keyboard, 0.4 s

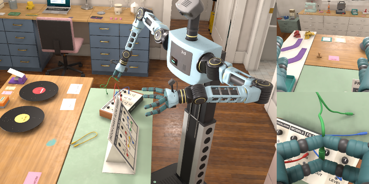R -145 1182 1997, -40 90 -14, 12 20 97, 0, tips 19 -5 109, 19 6 109, -19 4 105, -19 -5 108. L 53 743 1079, -99 15 -6, -6 0 100, 112, tips 19 66 131, 19 -66 131, -19 -66 131, -19 66 131. Base. Camera 1374, 1 54 84, 100 -2 0

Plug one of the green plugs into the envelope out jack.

R> d19 s9 i4 j8
